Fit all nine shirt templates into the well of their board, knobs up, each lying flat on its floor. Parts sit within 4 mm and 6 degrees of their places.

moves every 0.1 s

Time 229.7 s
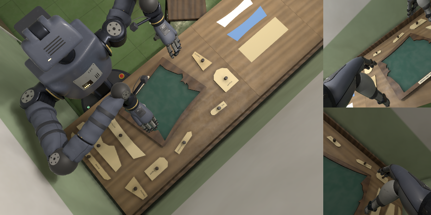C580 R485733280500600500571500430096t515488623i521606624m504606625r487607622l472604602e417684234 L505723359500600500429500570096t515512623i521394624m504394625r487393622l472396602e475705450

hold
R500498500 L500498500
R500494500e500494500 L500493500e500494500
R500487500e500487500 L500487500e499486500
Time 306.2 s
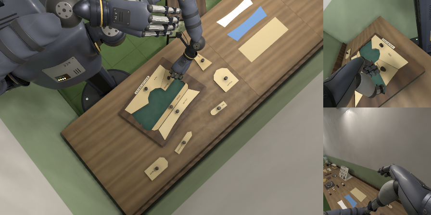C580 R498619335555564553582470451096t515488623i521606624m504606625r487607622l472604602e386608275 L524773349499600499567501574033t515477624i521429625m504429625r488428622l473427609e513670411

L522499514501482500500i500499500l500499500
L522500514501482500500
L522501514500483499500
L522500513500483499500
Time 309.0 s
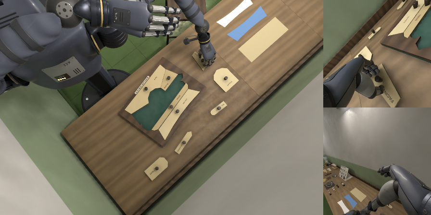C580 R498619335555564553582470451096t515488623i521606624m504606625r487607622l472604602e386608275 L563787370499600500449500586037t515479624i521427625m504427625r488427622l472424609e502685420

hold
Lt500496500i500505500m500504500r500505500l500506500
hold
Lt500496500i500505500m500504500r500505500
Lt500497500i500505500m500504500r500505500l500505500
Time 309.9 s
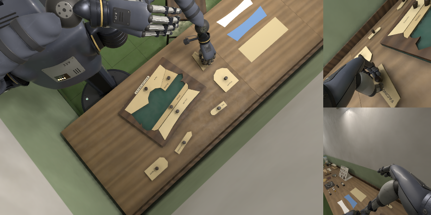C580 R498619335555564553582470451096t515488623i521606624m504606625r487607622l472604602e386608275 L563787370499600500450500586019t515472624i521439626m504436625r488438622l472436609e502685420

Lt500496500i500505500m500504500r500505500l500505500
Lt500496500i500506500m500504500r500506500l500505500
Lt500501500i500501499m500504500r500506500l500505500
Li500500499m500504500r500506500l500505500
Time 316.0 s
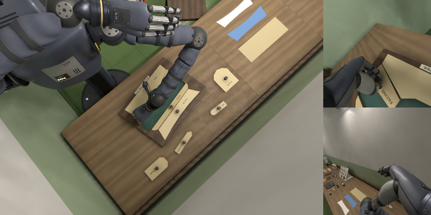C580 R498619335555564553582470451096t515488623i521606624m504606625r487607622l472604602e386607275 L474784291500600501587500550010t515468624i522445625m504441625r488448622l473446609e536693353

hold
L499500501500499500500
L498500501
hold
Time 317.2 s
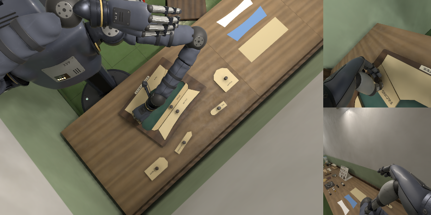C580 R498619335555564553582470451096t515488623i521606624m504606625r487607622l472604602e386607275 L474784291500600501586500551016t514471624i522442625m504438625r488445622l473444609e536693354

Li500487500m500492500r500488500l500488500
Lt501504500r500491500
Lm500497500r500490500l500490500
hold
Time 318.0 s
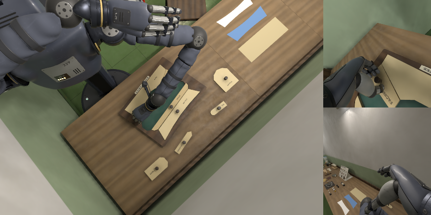C580 R498619335555564553582470451096t515488623i521606624m504606625r487607622l472604602e386607275 L474784291500600501586500551032t515477624i521430625m504430625r488429621l473427609e536693354

L499489500
L499479501500499500500
L499473501500498500500
L500479498500492500500
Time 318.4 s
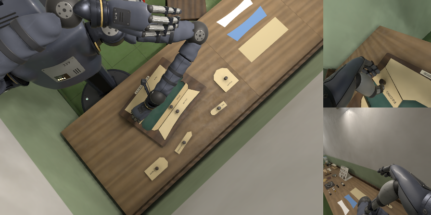C580 R498619335555564553582470451096t515488623i521606624m504606625r487607622l472604602e386607275 L473775291500600501585500553032t515477624i521430625m504430625r488429621l473427609e536690357

L501490494500485500500r500499500
L502497491500482500500
L503498488500482500500
L505498484500481500500
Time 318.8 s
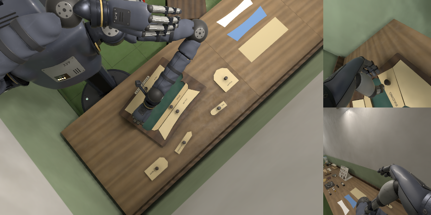C580 R498619335555564553582470451096t515488623i521606624m504606625r487607622l472604602e386607275 L474773287500600501568500573032t515477624i521430625m504430625r488429621l473427609e536690359

L506498480500481500500i500499500m500499500
L506498477500481500500
L506498475499481500500
L506499474499481500500
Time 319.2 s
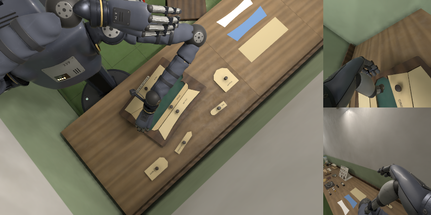C580 R498619335555564553582470451096t515488623i521606624m504606625r487607622l472604602e386607275 L477772277500600500545500589033t515477624i521429625m504429625r488428621l473427609e535694357

L507499473500481500500t500501500l500499500e498510484
L508499472500481500500
L509499471500481499500
L509500472500481499500
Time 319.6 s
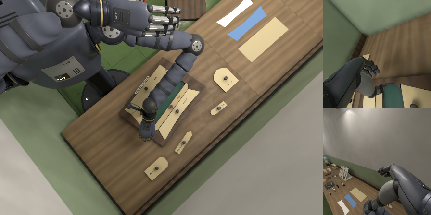C580 R498619335555564553582470451096t515488623i521606624m504606625r487607622l472604602e386607275 L481772264500600501518499598034t515478624i521429625m504429625r488428621l473426609e534699349

L509499473500481500500r500499500
L509499474500482500500
L509499475500482499500
L507500477499481499500e494510479
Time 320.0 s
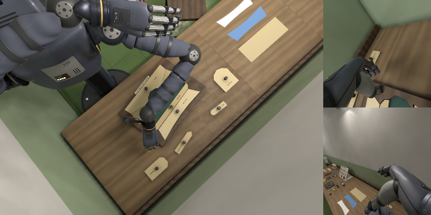C580 R498619335555564553582470451096t515488623i521606624m504606625r487607622l472604602e386607275 L484772253500600501490499600034t515478624i521429625m504429625r487428621l473426609e532704341

L506500478499481500500t500501500i500499500m500499500l500499500
L506500477500482500500
L507500476500482500500
L508500476500481499500
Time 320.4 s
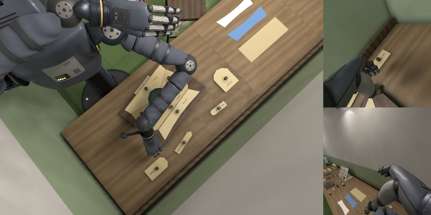C580 R498619335555564553582470451096t515488623i521606624m504606625r487607622l472604602e386608275 L487772243499600500463500593035t515478624i521428625m504428625r487428621l473425609e528709331

L508501477500481499500
L507500476500482500500
L506500476500482500500
L506500475500481499500e484504472
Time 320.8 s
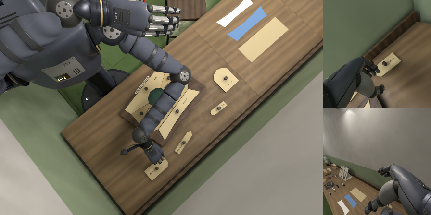C580 R498619335555564553582470451096t515488623i521606624m504606625r487607622l472604602e386608275 L490772233499600500439499579036t515478624i521428625m504428625r487428621l473425609e522713321

L507501475500481499500m500499500r500499500l500499500
L507500477500481499500
L506501479500482500500
L505500480500482500500
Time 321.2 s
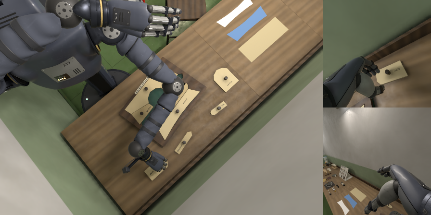C580 R498619335555564553582470451096t515488623i521606624m504606625r487607622l472604602e386607275 L493773223499600501419499559036t515479624i521428625m504427625r487427621l473425609e514715310

L504501481500481499500t500501500i500499500
L504501482499481499500
L503502485500482499500
L503501489500482500500
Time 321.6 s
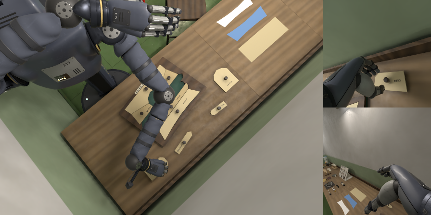C580 R498619335555564553582470451096t515488623i521606624m504606625r487607622l472604602e386607275 L495773216500600501406499535037t515479624i521427625m504427625r487427621l473425609e504716300

L502503493500482500500
L501514497500486500500e483502488
L499525499500491499500
L500526500
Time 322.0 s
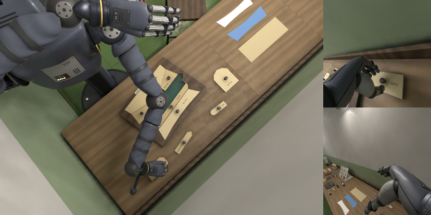C580 R498619335555564553582470451096t515488623i521606624m504606625r487607622l472604602e386607275 L495781215500600501401500517037t515479624i521427625m504427625r487427621l473425609e496717295

L500520500
L501514501
L499510501
L500506500
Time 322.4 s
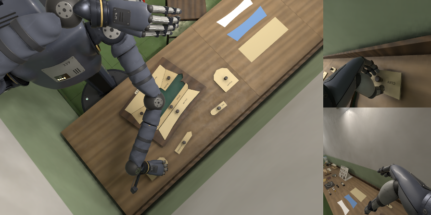C580 R498619335555564553582470451096t515488623i521606624m504606625r487607622l472604602e386607275 L495786215500600501401500517037t515479624i521427625m504427625r487427621l473425609e494720295

L500504499
L500502500
hold
hold
hold
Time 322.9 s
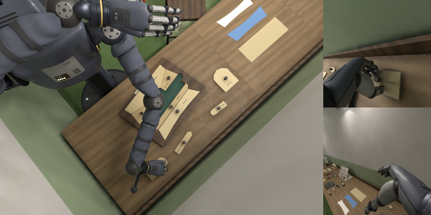C580 R498619335555564553582470451096t515488623i521606624m504606625r487607622l472604602e386607275 L495787215500600500401500517037t515479624i521427625m504427625r487427621l473425609e493720295

L501500501
Lt500496500i500504500m500504500r500504500l500504500
L501500501t500495500i500505500m500505500r500505500l500505500
Lt500495500m500505500l500505500
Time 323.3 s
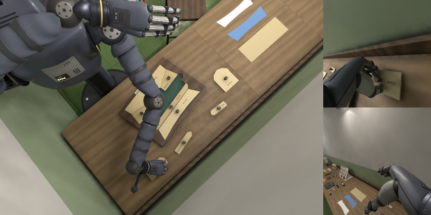C580 R498619335555564553582470451096t515488623i521606624m504606625r487607622l472604602e386607275 L496787215500600500401500517030t515476624i521431625m504431625r487430621l473429609e494720295

Lt500496500i500505500m500505500r500505500l500505500
L499500500t500496500i500505500m500505500r500505500l500505500
Lt500496500i500505500m500505500l500505500
Lt500496500i500505500m500505500r500505500l500505500
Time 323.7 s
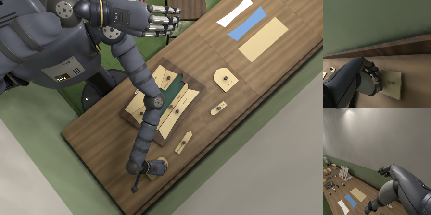C580 R498619335555564553582470451096t515488623i521606624m504606625r487607622l472604602e386607275 L496787215500600500401500517020t515471624i521436625m504437625r487436621l472434609e494720295

Lt500496500i500505500m500505500r500505500l500505500
Lt500496500i500505500m500505500l500505500
Lt500496500i500505500m500505500r500505500l500505500
Lt500499500i500501500m500501500r500506500l500505500
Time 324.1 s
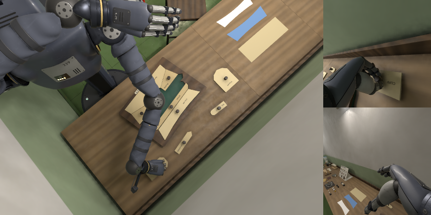C580 R498619335555564553582470451096t515488623i521606624m504606625r487607622l472604602e386607275 L496787215500600500401500517013t515469625i521440626m504441626r487442621l472441609e494720295

Lt501492497i500504498m500502498
Lt501484495i500507497m500503498
Lt502481493i500509496m500505497
Lt501483494i499510497
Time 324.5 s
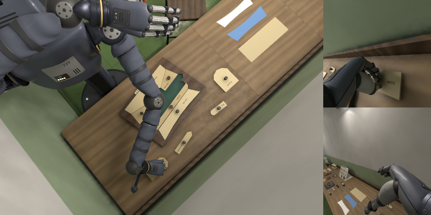C580 R498619335555564553582470451096t515488623i521606624m504606625r487607622l472604602e386607275 L496787215500600500401500517010t515466624i522440625m504441625r487446621l472443609e494720295

L500498500i499511497m500506498r500501500l500501500
L500489501
L501479501i499512496
L500474500500503500500
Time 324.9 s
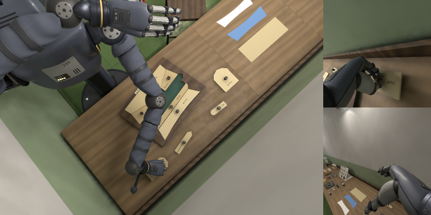C580 R498619335555564553582470451096t515488623i521606624m504606625r487607622l472604602e386607275 L496781215500600500402500517010t515466624i521440626m503441626r487446621l472444609e495719295

L500475501500507500500e517489505
L499481503500512501500
L499489504500515501500
L499494506500516500500
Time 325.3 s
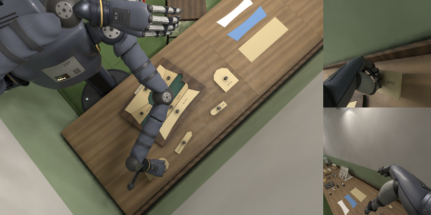C580 R498619335555564553582470451096t515488623i521606624m504606625r487607622l472604602e386607275 L495775216500600500406500535010t515466624i521440626m503441626r487446621l472444609e503716299

L499495508500516500500
L499495509500516500500
L498496510500516500500
L498497512500516500500
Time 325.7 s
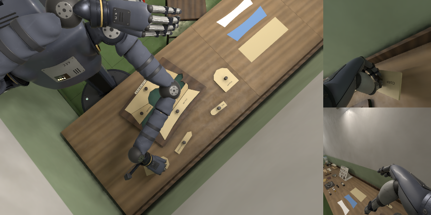C580 R498619335555564553582470451096t515488623i521606624m504606625r487607622l472604602e386607275 L495773220500600500417500556010t515466624i521440626m503441626r487446621l472444609e510715306

L498497513500516500500
L499497512500516501500e517492518
L499497512500516501500
L499497513500516500500
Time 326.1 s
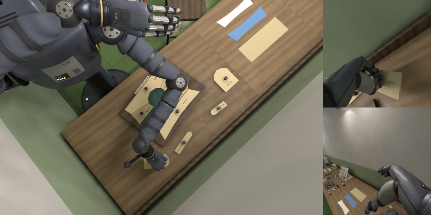C580 R498619335555564553582470451096t515488623i521606624m504606625r487607622l472604602e386607275 L494772226500600500433500575010t515466624i521440626m503441626r487446621l472444609e518712313

L498499514500516500500
L498499513500516500500
L498499512500516500500
L498499512500516500500
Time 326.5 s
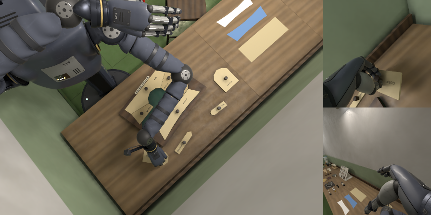C580 R498619335555564553582470451096t515488623i521606624m504606625r487607622l472604602e386607275 L493771231500600500453500588010t515466624i521440626m503441626r487446621l472444609e523710321

L498499513500516501500
L498499513500516501500
L499499513500516500500
L499499514500516500500e510489515
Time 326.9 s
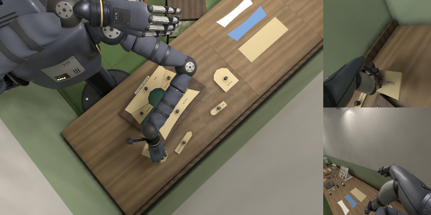C580 R498619335555564553582470451096t515488623i521606624m504606625r487607622l472604602e386607275 L493771237500600500476500597010t515466624i521440626m503441626r487446621l472444609e527708329

L499499514500516500500
L499499515500516500500
L498500516500516500500t501485495m501507497
L499499516500516501500
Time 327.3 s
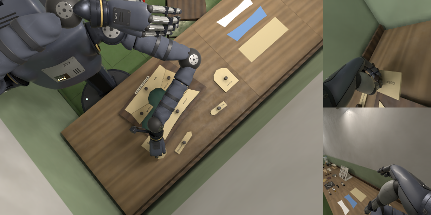C580 R498619335555564553582470451096t515488623i521606624m504606625r487607622l472604602e386607275 L492771244500600500500500600010t515466624i521440626m503441626r487446621l472444609e531703335

L499498516500516501500
L498499517500516500500
L498500517500516500500
L498500516500516500500
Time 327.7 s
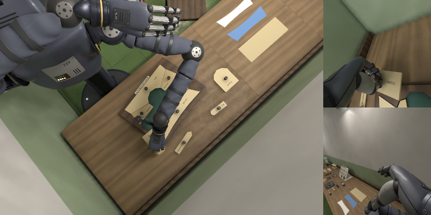C580 R498619335555564553582470451096t515488623i521606624m504606625r487607622l472604602e386607275 L492771251500600499524501597010t515466624i521440626m504441626r487446621l472444609e534699342

L498499515500516500500
L498500515501517500500
L498500515501517500500
L498500514500516500500e503490505
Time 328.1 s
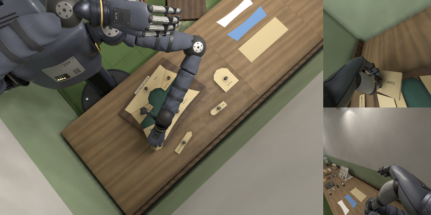C580 R498619335555564553582470451096t515488623i521606624m504606625r487607622l472604602e386607275 L491771257500600500547500588010t515466624i521440626m504441626r487446621l472444609e535695345

L498500514500516501500
L498500515500516500500
L497500515500516500500
L498500516500517500500
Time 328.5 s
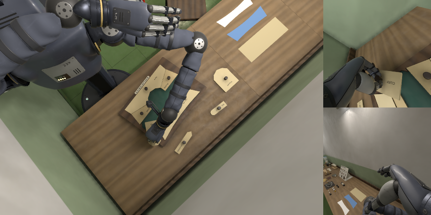C580 R498619335555564553582470451096t515488623i521606624m504606625r487607622l472604602e386608275 L490771264500600500566500575010t515466624i521440626m504441626r487446621l472444609e536692348

L498500517500517500500
L498500517500516500500
L497500518501516500500
L498500518500516500500
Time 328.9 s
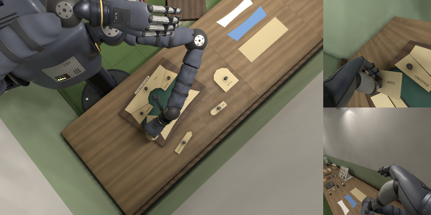C580 R498619335555564553582470451096t515488623i521606624m504606625r487607622l472604602e386608275 L489771271500600500582500557010t515466624i521440626m504441626r487446621l472444609e536693351

L498500518500516500500
L498501518500516500500
L498502517500517500500
L498502514501517500500e500499498
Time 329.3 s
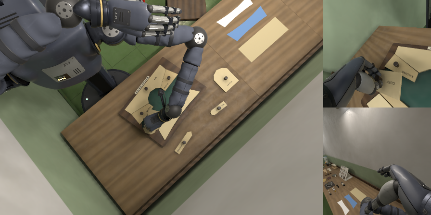C580 R498619335555564553582470451096t515488623i521606624m504606625r487607622l472604602e386608275 L489771279500600499594500535010t515466624i521440626m504441626r487446621l472444609e536693353

L498502512501515500500t500485496i499512495
L499501507500509500500
hold
hold
